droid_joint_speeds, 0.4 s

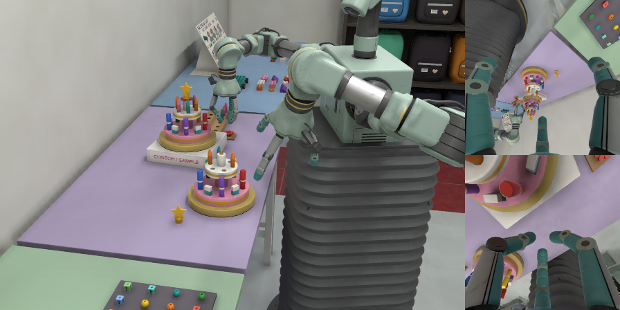R joints 87 65 -82 126 -127 117 18, 387 -308 160, 1 0 -100, -100 -6 -1, 26, tips 0 -21 146, 19 11 146, -18 10 146. L joints 21 102 6 117 -86 107 51, 323 379 342, 17 -39 -90, 61 76 -22, 142, tips 0 82 147, 71 -41 147, -71 -41 147. Torso joints 331. Base. Camera 511 1413 831, -8 -90 -43, -100 8 1

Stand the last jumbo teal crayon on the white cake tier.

[-0.24, 0.51, -0.01, -0.54, 0.05, -0.34, -0.28, 0.82, 0.000, 0.000, 0.000, 0.000, 0.000, 0.000, 0.000, 0.000, 0.000, -0.01, 0.00, 0.00, 0.00, 0.00, 0.00, 0.00, 0.00, 0.000, 0.000, 0.000, 0.000, 0.000, 0.000, 0.000, 0.000, 0.000, 0.000, 0.000, 0.000, 0.000]
